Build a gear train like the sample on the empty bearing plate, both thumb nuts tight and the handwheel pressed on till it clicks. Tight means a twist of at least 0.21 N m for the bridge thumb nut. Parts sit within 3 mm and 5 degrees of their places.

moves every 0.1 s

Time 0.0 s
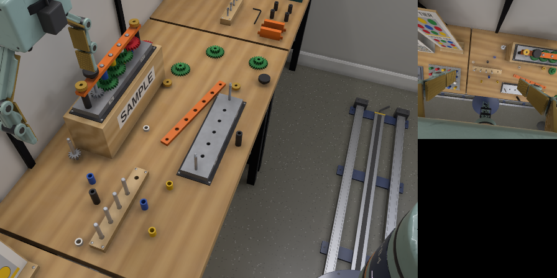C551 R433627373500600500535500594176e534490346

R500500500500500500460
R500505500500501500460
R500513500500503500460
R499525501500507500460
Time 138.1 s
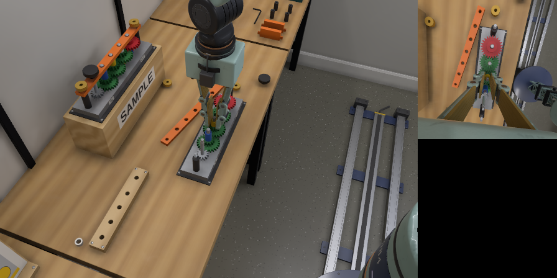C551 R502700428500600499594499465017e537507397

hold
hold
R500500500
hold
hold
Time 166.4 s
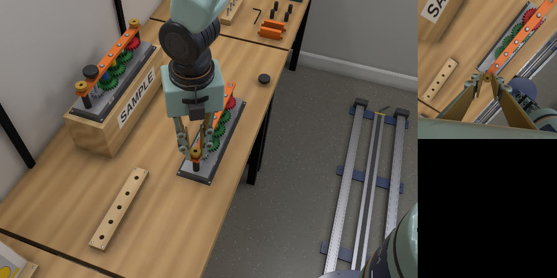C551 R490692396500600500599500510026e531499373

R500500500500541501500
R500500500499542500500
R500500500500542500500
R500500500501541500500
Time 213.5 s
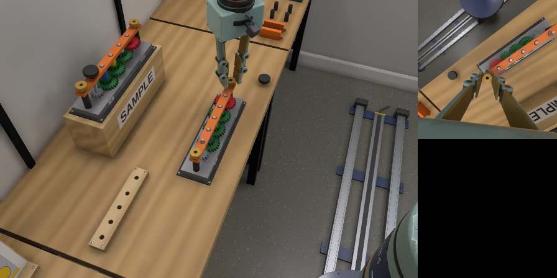C551 R514691460500600500410500456027e552506410

R500500500500500500469
hold
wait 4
R500500500499517500500
R500500500499535500500
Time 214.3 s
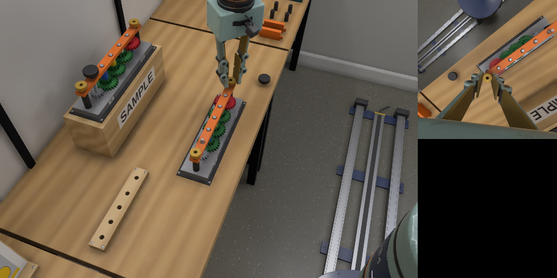C551 R514691460500600500406500465027e552506411

R500500500500542500500
R500500500501541500500
R500500500500541500500
R500500500499541500500
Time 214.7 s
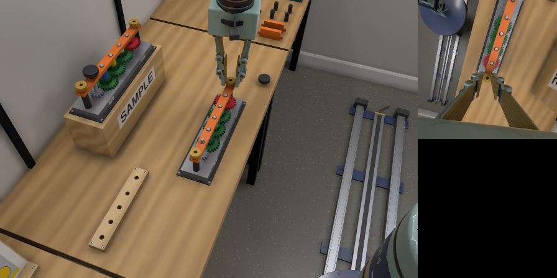C551 R514691460500600500404500526027e552506410

R500500500500541500500
R500500500501541500500
R500500500500541500500
R500500500499541501500
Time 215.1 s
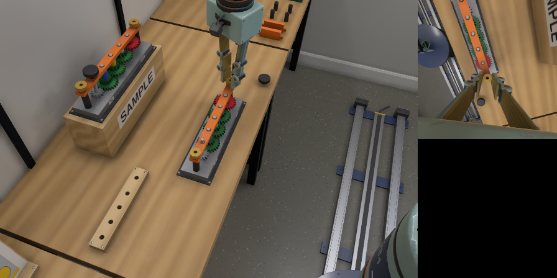C551 R514691460501600501431500572027e552506410

R500500500500541501500
R501500500500541499500
R500500500500541499500
R500500500500542500500
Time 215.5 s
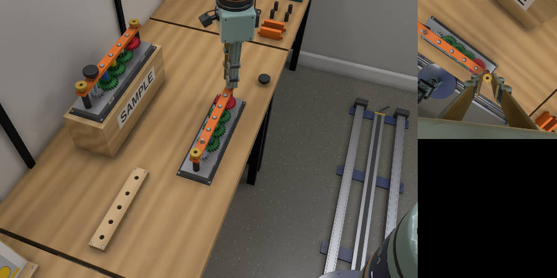C551 R514691460501600500494500600027e552506410

R500500500500541501500
R500501500500541500500
R500501500500541500500
R500501500500541500500
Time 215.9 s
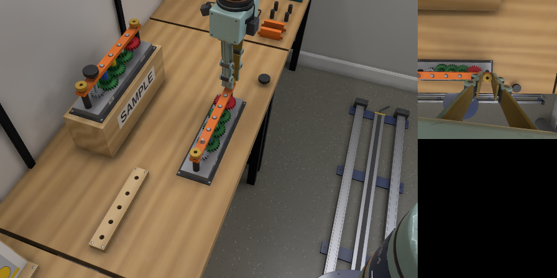C551 R514691460500600500553500585027e552506411

R501501500500541501500
R500501500500541500500
R500501500499541500500
R500501500499541500500
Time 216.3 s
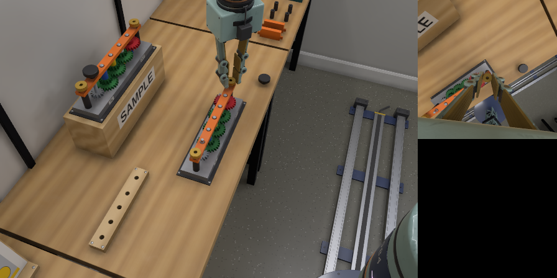C551 R514691460500600500592500538027e552506411

R500501500500541501500
R500501500501541500500
R500501500500542500500
R500501500499541501500
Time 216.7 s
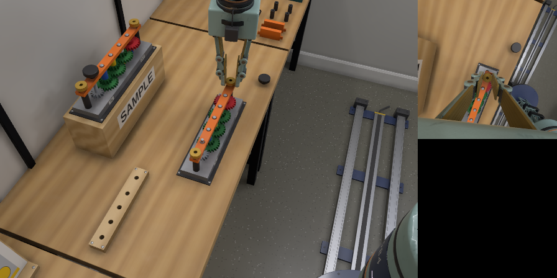C551 R514691460500600501597500477027e552506410

R500501500499541501500
R500501500500542500500
R500501500500541499500
R500501500500541500500
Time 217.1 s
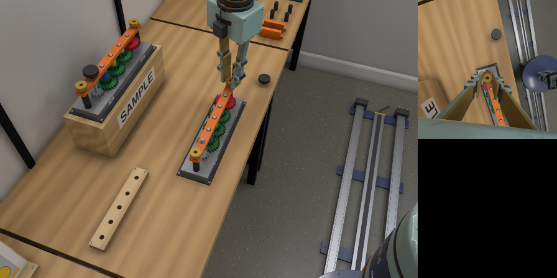C551 R514691460501600501566500425027e552506411

R500501500500541501500
R500501500500542501500
R500501500500541500500
R500501500500541500500
